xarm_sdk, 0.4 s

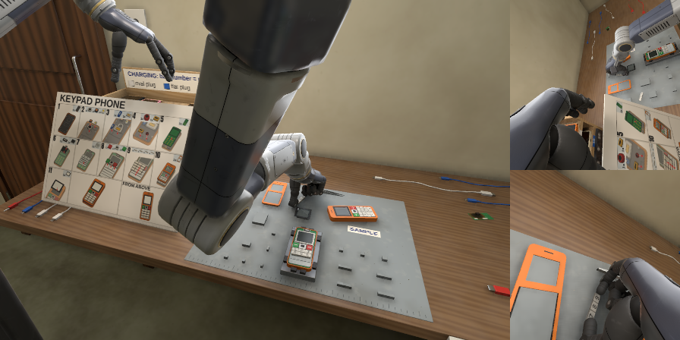R 529 -176 821, 0 0 -100, 93 -37 0, 21, tips 17 21 107, 17 71 108, 6 44 68, -10 40 61, -21 40 55. L 429 196 1153, 0 0 -100, -42 91 0, 96, tips 15 12 123, 21 -106 124, 4 -106 125, -13 -107 122, -28 -104 102. Base. Camera -141 -245 1294, 83 25 -49, 29 -96 1
right.set_servo_cartesian([528.6, -175.6, 820.5, -179.9, -0.1, 68.5])
right.set_gripper_position(184)
right.move_thumb(17.0, 21.4, 106.8)
right.move_index(17.1, 70.6, 107.8)
right.move_middle(6.2, 43.8, 68.3)
right.move_ring(-9.9, 40.0, 61.0)
right.move_little(-21.4, 39.9, 54.7)
left.set_servo_cartesian([428.8, 196.3, 1152.6, -179.8, -0.1, -155.0])
left.set_gripper_position(850)
left.move_thumb(15.0, 12.0, 123.1)
left.move_index(21.1, -105.7, 124.2)
left.move_middle(4.0, -106.2, 125.3)
left.move_ring(-12.6, -106.9, 121.6)
left.move_little(-28.2, -104.4, 102.2)
base.move(0.0, 0.0, 0.0)

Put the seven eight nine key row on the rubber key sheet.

right.set_servo_cartesian([515.8, -176.4, 847.8, -179.9, 0.0, 60.8])
right.set_gripper_position(52)
right.move_thumb(16.9, 23.8, 105.4)
right.move_index(17.9, 66.0, 106.3)
right.move_middle(6.2, 43.9, 64.8)
right.move_ring(-9.9, 40.6, 58.9)
right.move_little(-21.3, 40.5, 53.2)
left.set_servo_cartesian([428.9, 196.5, 1152.6, -179.9, 0.0, -154.9])
base.move(-0.2, -0.1, 0.0)
